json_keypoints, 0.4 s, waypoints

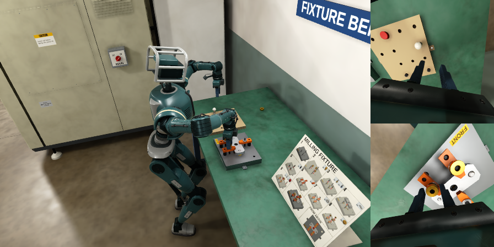R 366 -192 105, 0 0 -100, 30 95 0, 37. L 318 309 164, 0 0 -100, 22 97 0, 38. Base. Camera 299 -1352 1085, -12 81 -57, 99 7 -11
{"right": {"points": [365.8, -192.1, 225.1, 357.1, -219.6, 105.1, 374.6, -165.1, 105.0]}, "left": {"points": [318.5, 309.2, 283.7, 324.9, 337.4, 163.6, 311.8, 280.7, 163.7]}, "base": [0.0, 0.0, 0.000]}

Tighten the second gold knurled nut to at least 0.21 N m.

{"right": {"points": [365.5, -192.7, 224.7, 380.6, -217.1, 104.7, 350.8, -168.3, 104.7]}, "left": {"points": [317.6, 309.3, 283.2, 324.4, 337.0, 163.1, 310.7, 280.5, 163.3]}, "base": [-0.2, 0.6, -0.001]}
